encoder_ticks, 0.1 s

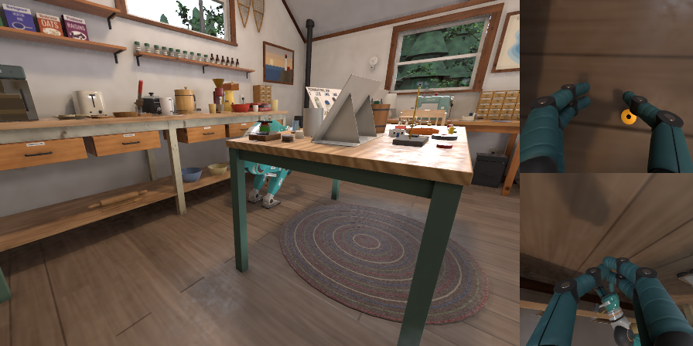R joints 88 24 -55 61 -104 62 4, 538 80 169, -20 50 -84, -82 -56 -13, 0, tips 0 -4 144, 12 3 146, -12 3 146. L joints 22 12 7 95 -2 -42 98, 424 333 59, 47 13 -87, 3 -99 -13, 46, tips 0 32 146, 12 -31 147, -12 -31 147. Torso joints 8. Base. Camera -1516 -1336 936, 71 64 -29, 67 -74 -2
3049,2319,1425,2739,863,2750,2088,0,0,-4,144,12,3,146,-12,3,146,2304,2185,2122,3128,2028,1565,3163,46,0,32,146,12,-31,147,-12,-31,147,8,0,0,2048

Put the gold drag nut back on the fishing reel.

3048,2319,1425,2739,863,2750,2088,0,0,2,141,12,-1,144,-12,-3,143,2338,2187,2135,3140,2071,1417,3132,47,0,32,146,12,-30,147,-12,-31,147,8,0,0,2048
